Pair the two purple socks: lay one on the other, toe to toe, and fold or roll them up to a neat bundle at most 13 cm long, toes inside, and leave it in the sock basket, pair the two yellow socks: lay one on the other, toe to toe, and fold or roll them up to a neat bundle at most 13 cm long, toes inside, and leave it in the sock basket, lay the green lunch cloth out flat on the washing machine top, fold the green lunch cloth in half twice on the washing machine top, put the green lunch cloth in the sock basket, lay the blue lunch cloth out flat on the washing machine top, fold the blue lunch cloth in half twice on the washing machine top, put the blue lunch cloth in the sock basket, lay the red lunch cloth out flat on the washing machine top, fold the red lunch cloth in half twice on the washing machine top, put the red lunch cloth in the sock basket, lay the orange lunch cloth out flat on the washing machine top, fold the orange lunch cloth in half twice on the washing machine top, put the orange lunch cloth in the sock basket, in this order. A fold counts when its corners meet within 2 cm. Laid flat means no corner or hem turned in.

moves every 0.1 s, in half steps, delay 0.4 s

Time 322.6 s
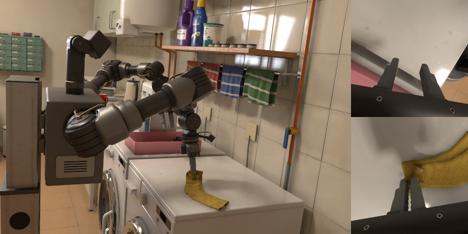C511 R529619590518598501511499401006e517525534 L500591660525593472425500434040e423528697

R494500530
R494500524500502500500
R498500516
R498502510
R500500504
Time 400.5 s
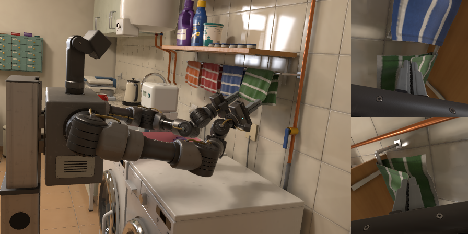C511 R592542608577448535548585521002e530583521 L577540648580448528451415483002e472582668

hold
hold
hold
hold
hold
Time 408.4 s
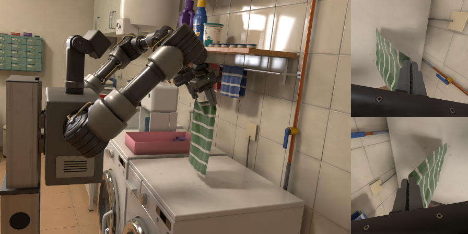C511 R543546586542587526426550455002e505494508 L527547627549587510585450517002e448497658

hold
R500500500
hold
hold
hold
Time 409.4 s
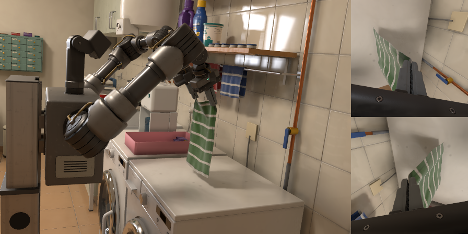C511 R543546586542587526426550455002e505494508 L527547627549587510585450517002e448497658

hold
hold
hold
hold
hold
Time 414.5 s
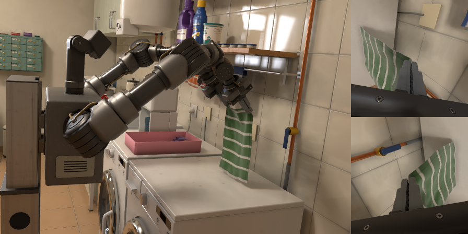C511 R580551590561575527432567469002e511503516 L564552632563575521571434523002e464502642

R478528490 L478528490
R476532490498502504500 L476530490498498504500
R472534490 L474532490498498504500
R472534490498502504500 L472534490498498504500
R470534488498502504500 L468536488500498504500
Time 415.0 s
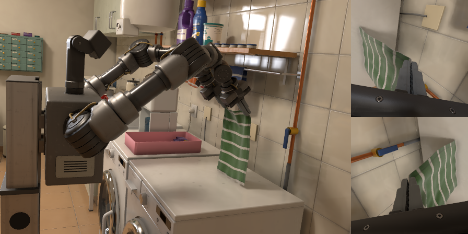C511 R577555589561575527431566470002e512503513 L561555631563575521571434524002e463503644

R468536486498502504500 L468536486498498504500
R462540486498502504500 L464538484498498506500
R458544484498502506500 L460542484498498506500
R456546484498502506500 L456546484498498506500
R454548480498502506500 L454550482498496506500
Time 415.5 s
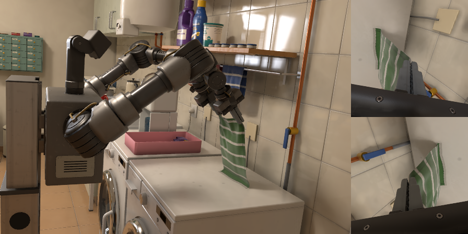C511 R570564587559577525429564470002e514505510 L554564628560577521573436526002e463504648

R452548480498502506500 L452548482498496506500
R452548480496502508500 L450550480496498508500
R452548480496502508500 L450548480496500508500e502506506
R452548482496502508500 L452548482498500508500
R452548482e504506502 L452546482498498506500
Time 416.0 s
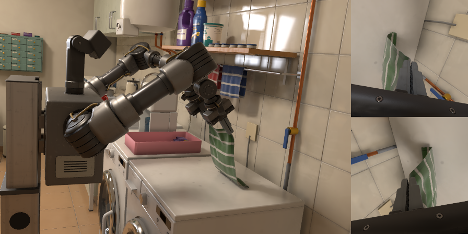C511 R559575582556580523426560470002e517507507 L544575624556580522575440528002e463507651

R452548480498500506500e504506502 L452548480496498506500
R450548480498500508500 L450548480496500506500
R448550480498500508500 L450550480498500508500
R448552480496500508500 L448550480498500508500e510506490
R448550480496500508500 L448550478498500508500e504492478
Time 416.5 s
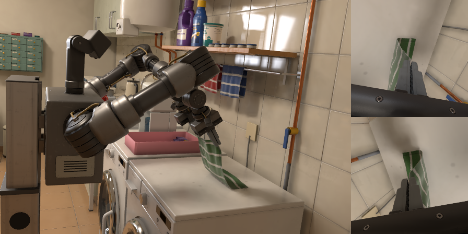C511 R547588577552583520423556470002e518509508 L531588619551583520578445531002e464509652

R448550478496500508500 L446550478496500508500e506494478
R446548478498500506500 L446550478496500508500
R448548480498500506500e498508524 L448548480496500508500
R452548482496500506500e488494528 L450548482498500508500
R454544482496500508500e488496530 L452544482498500506500
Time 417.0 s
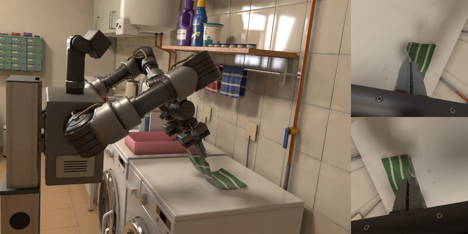C511 R534600573546587518419550469002e520513510 L518600614547587518581450532002e466510649

R454540482498500506500e496506526 L454540482498500506500
R458536482498500506500 L460536482498500506500
R462536484498500506500 L464536484498500506500
R466532486498500506500 L466532486498500504500
R468532488498500504500 L466532488498500504500
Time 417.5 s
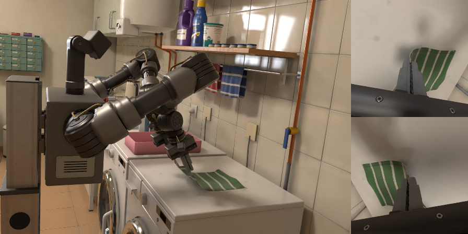C511 R522612568542589516417545468002e519514517 L506612609542589516583455533002e471514645

R468530488498500504500 L468530488498500504500
R468528488498500504500 L468530488498500506500
R470528488498500504500 L470528488
R472526488498500504500 L472526488498500504500
R476522490 L474522490
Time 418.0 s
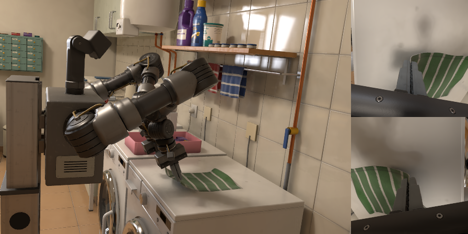C511 R513621564538591515415541467002e519518523 L497621606538591515585459533002e476518640

R480518492 L480518492
R484514494500500502500 L486512494500500502500
R488510496 L490510496
L494504498
hold
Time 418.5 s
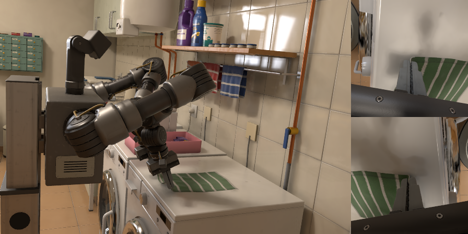C511 R506627561536592514414538467002e519523529 L490627603536592514586462534002e480523635

R500500500
L500500500
hold
R500500500500500500508 L500500500500500500510
L500498500500500500508
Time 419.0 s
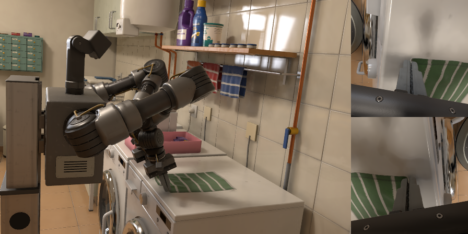C511 R504629561535593514414537467002e519524530 L488629602535593514586463534002e481523634

hold
R498498500
hold
hold
R500498500500500500510 L498498500500500500510
hold
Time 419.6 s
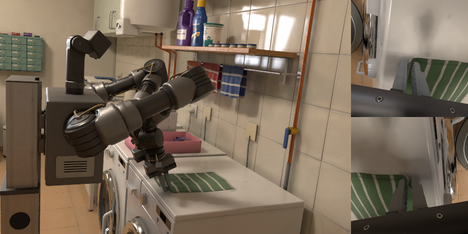C511 R504629561535593514414538467010e519524530 L488629602535593514586463534010e481523634

R498494498500500500520 L498494498500500500520
R498494498 L498494498
R498490498 L498490498
R496484498498500502500 L496484498498500502500
R494476498498500504500 L494476498498500504500e482472512
R492472498498500506500 L494472498498500506500e478468516
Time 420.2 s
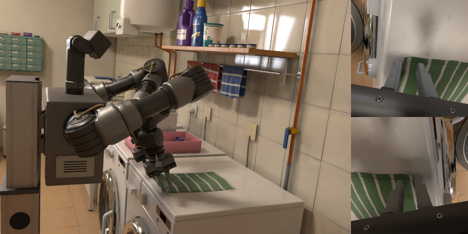C511 R504628561535593514414537467027e519523530 L488628602535593514586463534030e480523634

R494470498498500508500 L494470498498500508500
R496468498496500508500e496468468 L494468496496500508500
R500470500496500508500 L498470500496500508500
R504472502498500508500 L506472502496500506500
R512476506500500508500 L514476506494500506500
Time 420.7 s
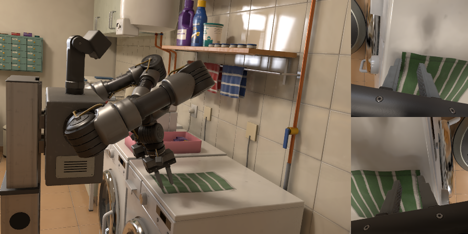C511 R502624560533594513413535466030e518519527 L487624602533594513587465534030e477518636

R524476508502498510500 L524476510494502506500
R534476512502498510500 L534474514492502506500
R542474516502498512500 L540474516490502506500
R546474518504500512500 L546476518488500506500
R550474520504500512500 L550476520488502506500
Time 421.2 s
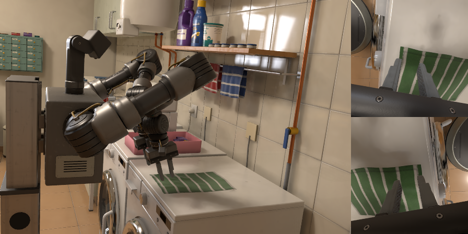C511 R504616561525596511410528465030e519513515 L488616602526596509589473535030e470513646

R552478520506498512500 L552476522488502506500
R554478520506498512500e510508466 L552478522488502506500e482506532
R552480518506498510500 L552480522490500504500
R548480518504498510500 L550480520490500502500
R542484516504498508500 L542484518490502502500
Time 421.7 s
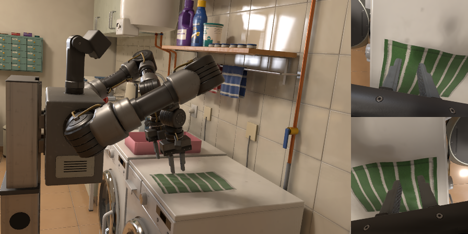C511 R515609565515598514408519465030e523515502 L499609607521598499591481536030e464515660

R538486516504500506500 L538488516492502502500
R530490512504500506500 L530490512494500502500
R520494508 L520492508496500502500
R512496504 L510496504
L504498502
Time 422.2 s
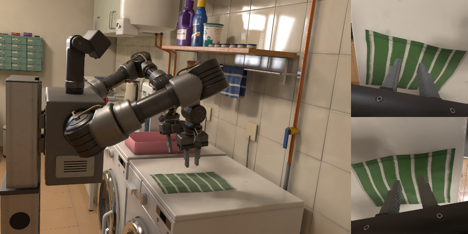C511 R527604569506598518408512464030e525517498 L511605612517598490593488536030e462517664

hold
hold
hold
R506502502500500502500 L506502500
R514504504 L514506504498500500500
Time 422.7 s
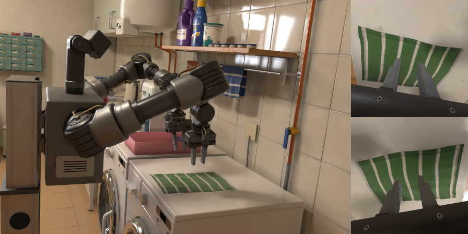C511 R531603571504598520407510464030e525518498 L515603613515598488593490536030e462518665

R524510508502500502500 L526512510
R534516512502500504497 L538516514496500502497
R546520514502500506500 L548518516496500502497
R556524518502500506500e508522522 L556522518494500502500
R562526520502500504500 L564528521494500502500
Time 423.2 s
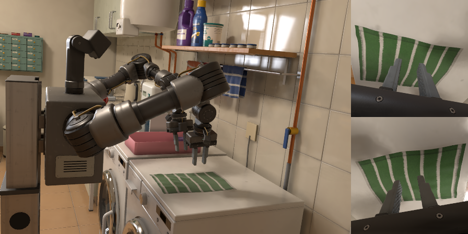C511 R533604571503598520407510464030e526518498 L517604614515598487593490536030e463518665

R564528521502500504500 L568530523494500504500
R564530521502500506500 L568530523494500504500e534528470
R566532521504500506500 L568532523494500502500
R564532519504500506500 L566530523494500500500
R558532520502500504497 L562532522496500502497
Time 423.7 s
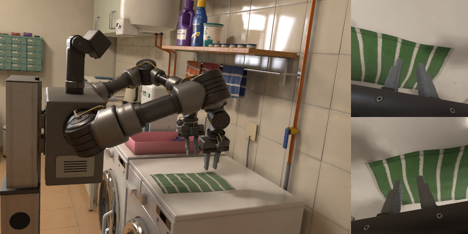C511 R546609576498598521407506464027e528524502 L530610618513598483593494536027e468525663

R552530518502500504500 L556530520496500502500
R544530516 L548530516
R534526510502500502500 L534528512498500500500
R522524508 L524524508498500500500
R514522504 L514522506
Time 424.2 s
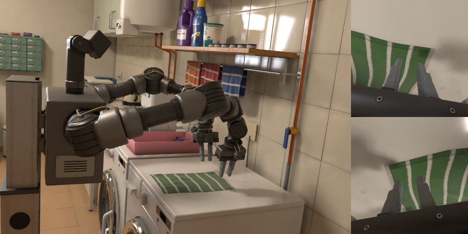C511 R563618581492597523407501464024e530536516 L548618625509597477593500536024e480536651

R508524504 L508524502
R506524502 L504524502
R504522502 L504522502
R502520500 L502520500
R502520500 L502518500
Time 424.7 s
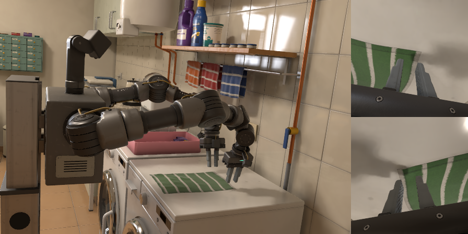C511 R569625583491597524407500464024e530542522 L554625627509597476593501536024e484543646

R502514500 L502514500
R500510500 L500510500
L500504500
L500504500
hold
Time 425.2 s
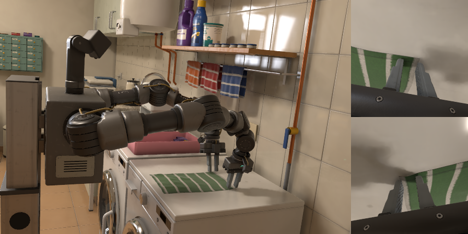C511 R569630583491597524407500464024e530546523 L555630627509597476593500536024e485547645

hold
R500502500500500502493 L500504500500500500494
hold
L498504500
hold
R498502500500500500496 L498504500500500500495
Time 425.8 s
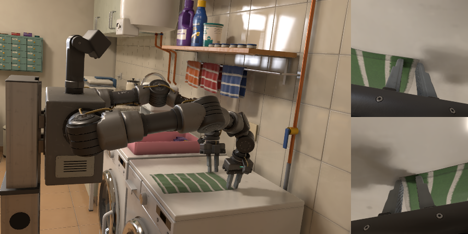C511 R569630583491597524407500464024e530546523 L555630627509597476593500536024e485547645

R496502500 L498504498
R496502498500500500495 L496504498500500500496
R494502498 L494504498
R494502498500500500497 L494504498500500500497
R494502498 L494504498
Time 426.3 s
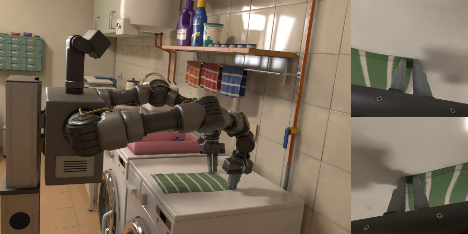C511 R569630583490597524407500464013e530546522 L555630627509597476593500536013e485547646

R496502498500500500507 L494504498500500502505
hold
R500502500
hold
R500502500498500500495 L500504500500500500495
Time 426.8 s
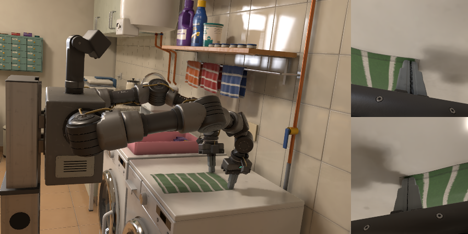C511 R567630583491597524407500464000e531546520 L553630626509597476593500536002e484546647

hold
L498504500
R500502500
hold
hold
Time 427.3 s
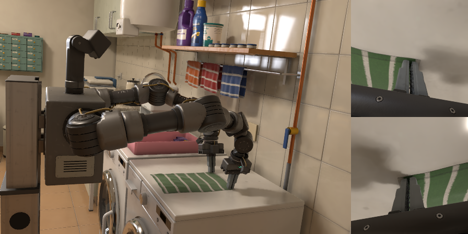C511 R567630583491597524407500463000e531546521 L553630626509597476593500536002e484546647

R500496500 L500498500
R500492500 L500492500
R500486500 L500488500
R500484500500502500510 L498484500500498500510
R500484500500504500507 L498486500500496500507
R500490502500506500510 L500490500502494502510
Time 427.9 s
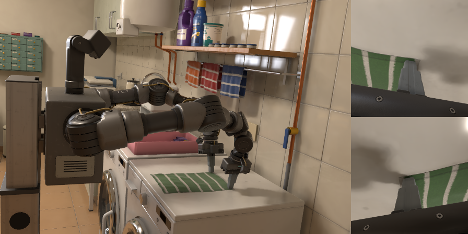C511 R567630583491597523407500463000e530545521 L553630626509597476593500536000e484546648

R500494502496512500500 L502494498504488502500
R498496500494518500511 L502494496504482504511
R498496502492524500500 L500496498504476504500
R498496502492528500505 L498496498506472506513
R498496502492532500500 L498496498508470508500
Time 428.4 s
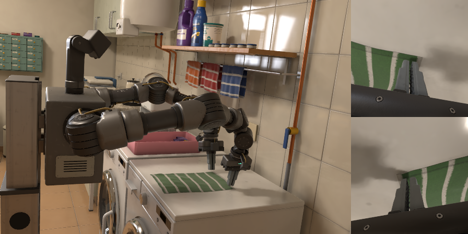C511 R567627583491597524406500467006e530543520 L553627626509597477592501539004e483544647

R498496500490534500504e492494516 L500496498508468508505
R498496502490534500500 L502496496508464506500
R498496502488536500505 L500498496508464506505
R498496502488536500500 L498498498508464508500e508494470
R496498502490534500505 L498498498508464508505
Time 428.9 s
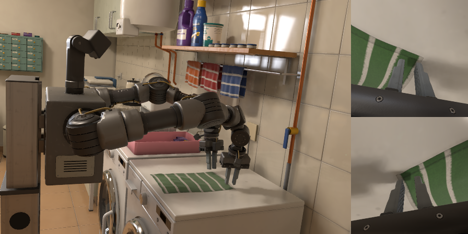C511 R567626583497598518400498493024e529543524 L553626626509598485579502562025e485543643

R496498500490532500500 L500496498508466508500
R496498502490530500505 L500498496506470506505
R498500502492526500500 L498500498506476506500
R498500502494522500505 L498500500504480504505
R498500500496516500500 L500498498504484504500
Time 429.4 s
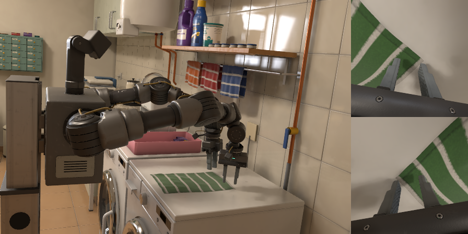C511 R566625584501600509403499523034e526543530 L553625625506600494555502583035e487543636

R498500500496510500500 L500498496502490502500
hold
L500500500500498500500
L500500502
hold
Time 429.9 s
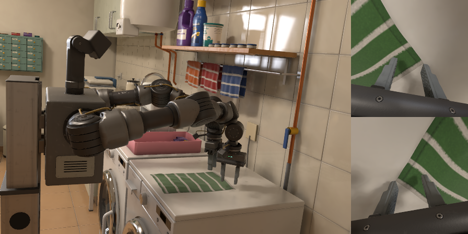C511 R566625584501600503408500540044e524545536 L553625624503600498541500591045e489545630

hold
R500502500 L500502498
R500506502 L500508498
R498514502 L500514498
R498518502 L500518498
